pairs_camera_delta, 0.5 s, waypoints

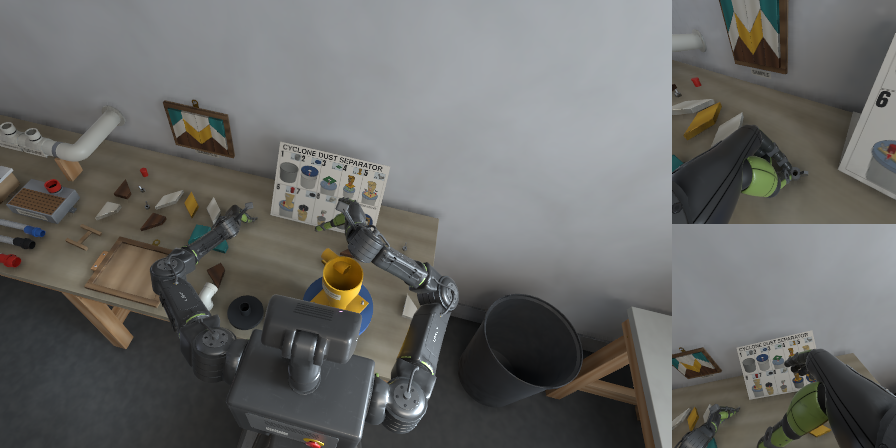R -13 -26 1145, -68 1 73, 56 -64 53, 96, tips 15 -12 123, 21 106 124, 3 107 126, -13 107 121, -28 104 102. L -342 -20 1609, 40 24 89, 59 67 -45, 0, tips 12 -42 124, 17 -53 125, 6 -44 65, -9 -41 57, -21 -41 52. Base. Camera 1314, 7 -60 -80

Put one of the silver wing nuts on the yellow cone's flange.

R: position x=+0 y=+0 z=+0 rotation rx=+0.1 ry=-0.1 rz=+0.0 thumb thumb_x=+0 thumb_y=+0 thumb_z=+0 middle middle_x=+0 middle_y=+0 middle_z=-1 ring ring_x=+0 ring_y=-1 ring_z=+0 little little_x=+0 little_y=+0 little_z=+0 | L: position x=+3 y=-18 z=-24 rotation rx=-0.4 ry=-0.2 rz=+0.7 thumb thumb_x=+11 thumb_y=-20 thumb_z=-9 index index_x=+4 index_y=+20 index_z=-9 middle middle_x=+0 middle_y=-1 middle_z=-2 ring ring_x=-1 ring_y=-3 ring_z=-2 little little_x=+0 little_y=+0 little_z=+0 | base forward=+0 left=+1 turn_left=-0.1
